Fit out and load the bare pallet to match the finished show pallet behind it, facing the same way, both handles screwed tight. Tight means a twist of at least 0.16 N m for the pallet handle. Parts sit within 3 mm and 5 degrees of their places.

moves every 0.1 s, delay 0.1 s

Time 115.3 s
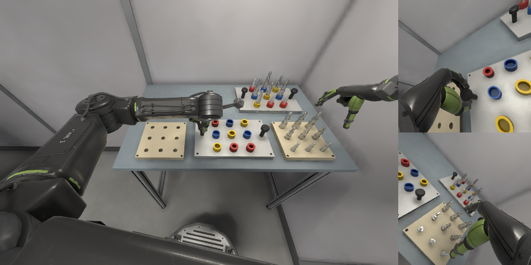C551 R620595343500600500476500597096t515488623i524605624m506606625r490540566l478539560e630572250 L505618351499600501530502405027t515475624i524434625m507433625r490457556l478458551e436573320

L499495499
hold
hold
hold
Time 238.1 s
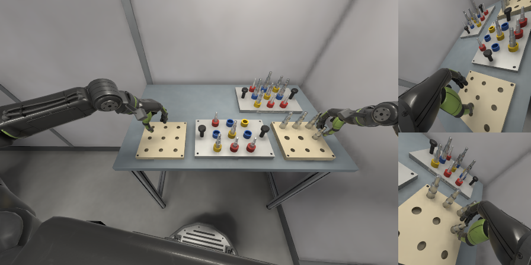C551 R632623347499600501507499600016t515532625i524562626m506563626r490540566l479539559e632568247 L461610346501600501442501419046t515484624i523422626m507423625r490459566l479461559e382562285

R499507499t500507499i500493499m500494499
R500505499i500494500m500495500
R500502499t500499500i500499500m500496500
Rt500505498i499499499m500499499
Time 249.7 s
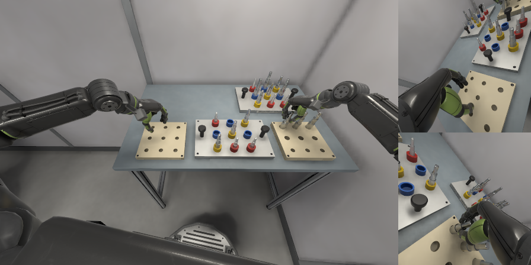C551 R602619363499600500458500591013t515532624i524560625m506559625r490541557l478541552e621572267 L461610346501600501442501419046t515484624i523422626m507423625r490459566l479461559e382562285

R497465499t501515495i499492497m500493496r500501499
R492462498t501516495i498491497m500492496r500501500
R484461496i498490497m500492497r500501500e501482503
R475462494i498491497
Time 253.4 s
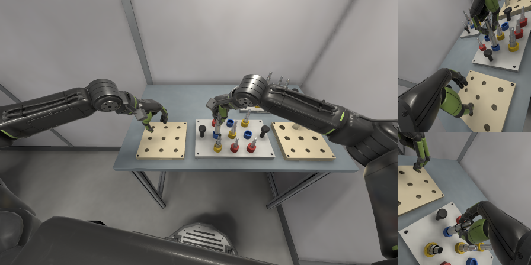C551 R522610350499600499463500593012t515532624i524559625m506558625r490543556l478542551e599568290 L462610346501600501442501419046t515484624i523422626m507423625r490459566l479461559e382562285

R501503498
R501504498
R501504499
R501504499
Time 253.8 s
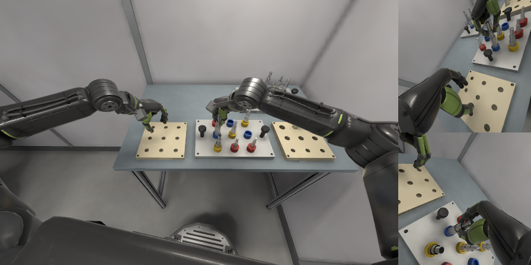C551 R523612350499600500463500593012t515532624i524559625m506558625r490543556l478542551e599569289 L462610346501600501442501419046t515484624i523422626m507423625r490459566l479461559e382562285

R500503499
R500503498
R501503498
R501503499
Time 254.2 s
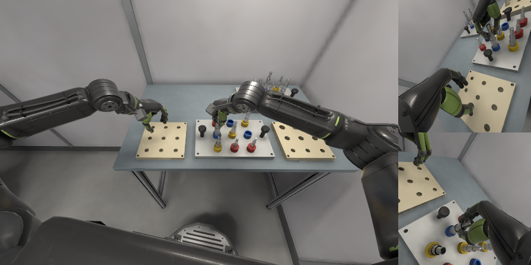C551 R522614350499600499463500593012t515532624i524559625m506558625r490543556l478542551e599570289 L462610346501600501442501419046t515484624i523422626m507423625r490459566l479461559e382562285

R501502499
hold
hold
hold
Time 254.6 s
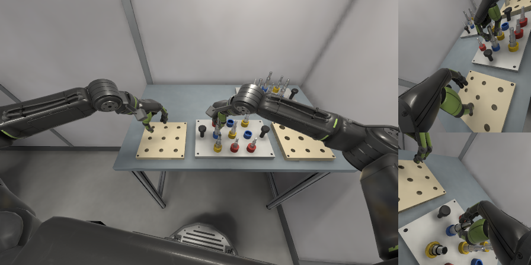C551 R522616350499600499463500593012t515532624i524559625m506558625r490543556l478542551e599571289 L462610346501600501442501419046t515484624i523422626m507423625r490459566l479461559e382562285

Rt500509498i499496499m500496498
Rt499500500i500499500m500499500
R501495499t500498500i500502500m500502500
R501491499t500496500i500504500m500504500
R501482498t501492499i500510499m500511499r500499502l500499501
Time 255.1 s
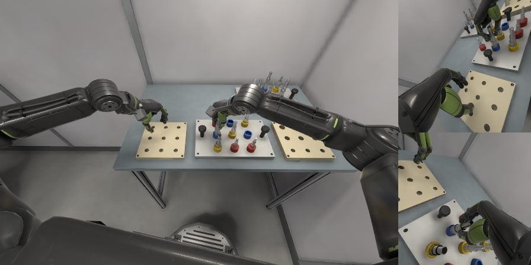C551 R523615350499600500463500593016t514529625i524561626m506560625r490543556l478542551e599570289 L462610346501600501442501419046t515484624i523422626m507423625r490459566l479461559e382562285

R501473498m500511500r500497503l501498505e500484503
R502468499t500496500i500506500m500507500r500498506l500499504e499480504
R504469499r500499504l501498504
R513478500t500501500r500500503l500499504
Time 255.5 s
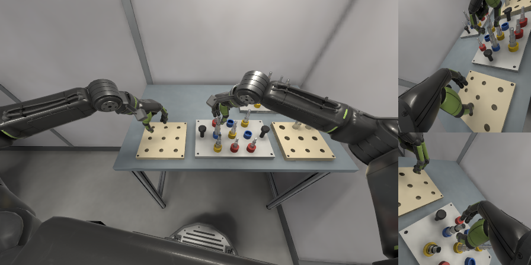C551 R523603350499600500463500593033t515523624i524570625m506570625r490540560l478540555e599563290 L462610346501600501442501419046t515484624i523422626m507423625r490459566l479461559e382562285

R524487502r500500502l501499504
R537494504t500501500r500500502
R547498505r500500502
R552500506500499500500r500500502l500500501
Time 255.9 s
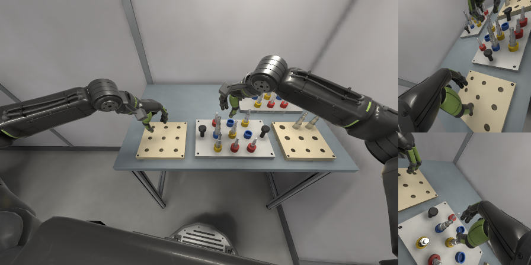C551 R535599352499600500463500593032t515524624i524570626m506570625r490540563l479539559e608562284 L462610346501600501442501419046t515484624i523422626m507423625r490459566l479461559e382562285

R552499506500498500500r500500502e524500478
R552499506e522499478
R552499506500499500500r500500501e518499481
R552500506500498500500e517500480
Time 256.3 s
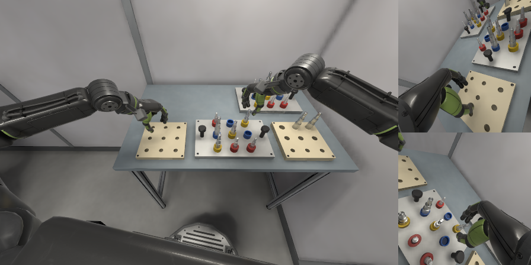C551 R557599355499600500461500592031t515524624i524570626m506570625r490540566l478539559e617562275 L462610346501600501442501419046t515484624i523422626m507423625r490459566l479461559e382562285

R552499506
R553499506500499500500
R553499506500498500500
R552498506
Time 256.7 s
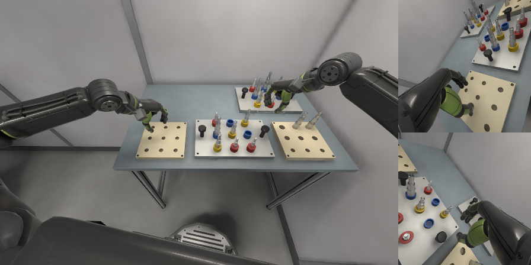C551 R580599358499600500459500591031t515524624i524570626m506570625r490540566l479539559e622563268 L462610346501600501442501419046t515484624i523422626m507423625r490459566l479461559e382562285

R552500506500499500500
R552501506
R550504506500499500500
R545512505
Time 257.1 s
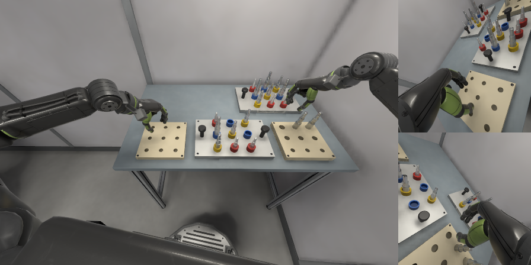C551 R606600362498600500457500590031t515524624i524570626m506570625r490540566l479539559e623563267 L461610346501600501442501419046t515484624i523422626m507423625r490459566l479461559e382562285

R538521504e496503504
R525528502501500499500e497507504
R513530501
R504527500
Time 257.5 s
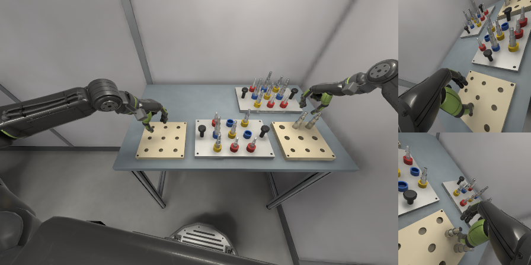C551 R617610363499600500457499590031t515524624i524570626m506570625r490540566l479539559e621567269 L461610346501600501442501419046t515484624i523422626m507423625r490459566l479461559e382562285

R501519499
R499509499
R499502499
hold
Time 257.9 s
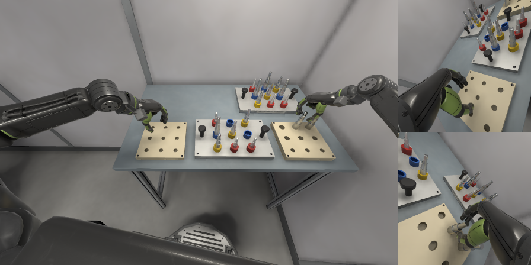C551 R618617363499600500457499590031t515524624i524570626m506570625r490540566l479539559e621569269 L461610346501600501442501419046t515484624i523422626m507423625r490459566l479461559e382562285

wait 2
R500499499
R500501499t500505500i500495500m500495500
R499505499
R499508499t500505500i500494500m500495500
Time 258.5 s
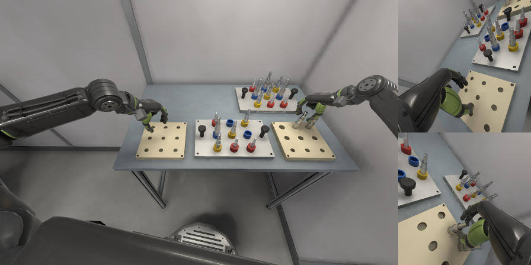C551 R618618363499600500457499590027t515526624i524568626m506568625r490540566l479539559e621570269 L461610346501600501442501419046t515484624i523422626m507423625r490459566l479461559e382562285

R500509498t500504500i500494500m500495500
R500506499t500504500i500494500m500495500
R500503499t500504500i500494500m500495500
Rt500505500i500500499m500495500
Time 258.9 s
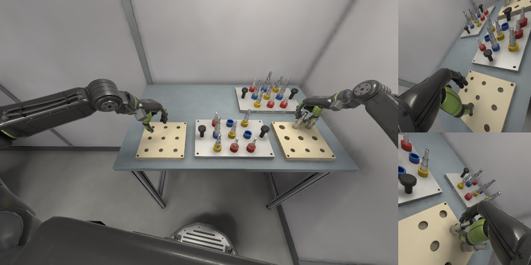C551 R618621363499600500457499590016t515531625i524561626m506561625r490540566l479539559e620571269 L461610346501600501442501419046t515484624i523422626m507423625r490459566l479461559e382562285

Rt500499500m500495500
Rt500502499i499496499m500499500
Rt501508497i499492499m500498498r500500499l500500499
Rt501514496i499491498m500496497r500500497l501500497
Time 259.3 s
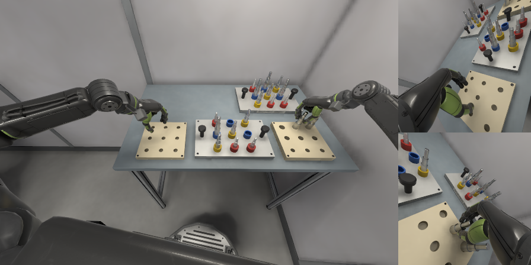C551 R618622363499600500457499590015t515530625i524561625m506559626r490540566l479539559e620571269 L461610346501600501442501419046t515484624i523422626m507423625r490459566l479461559e382562285

Rt501514496
Rr500500497l501501497
Rr500500497l501501497
Rt501513496m500495498
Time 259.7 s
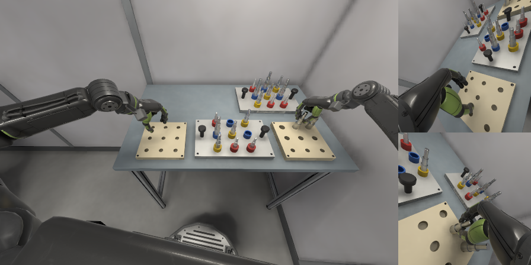C551 R618622363499600500457499590012t515532624i524560626m506559625r490540562l479539556e620571269 L462610346501600501442501419046t515484624i523422626m507423625r490459566l479461559e382562285

Rt501514496i498492497r500500497l500500498
R499499498i498491497r500501497l500500498
Rt502514496l500500498
Rr500501498l500501498
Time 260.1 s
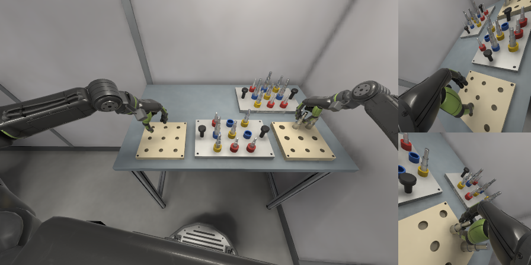C551 R618622363499600500457499590012t515532624i524560626m506559625r490541559l479540553e621571268 L462610346501600501442501419046t515484624i523422626m507423625r490459566l479461559e382562285

Rt502515496r499501498
Rt502515495i498490497m499494498
R500498499r500501499l500501499
R500495499t502516495r500501499
R500488499m500494497
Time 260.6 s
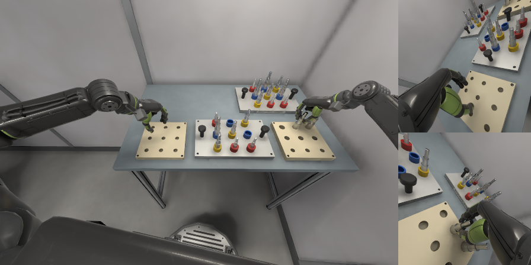C551 R618622363499600500457500590012t515533624i524560626m506558625r490542556l478541551e620571268 L461610346501600501442501419046t515484624i523422626m507423625r490459566l479461559e382562285

R499479499t502517495i498489496r500501499
R498470499i498488496m500494497
R495464499
R489461500t502517494
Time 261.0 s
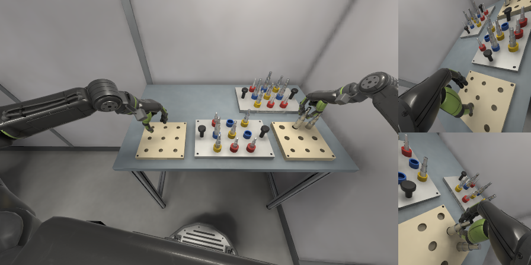C551 R617611363499600500457499590011t515533624i525560626m506558625r490543556l478541551e621567268 L461610346501600501442501419046t515484624i523422626m507423625r490459566l479461559e382562285

R481461500e500483504
R472462501500501500500e499483504
R464463501e497485506
R459466501500501500500e495488507
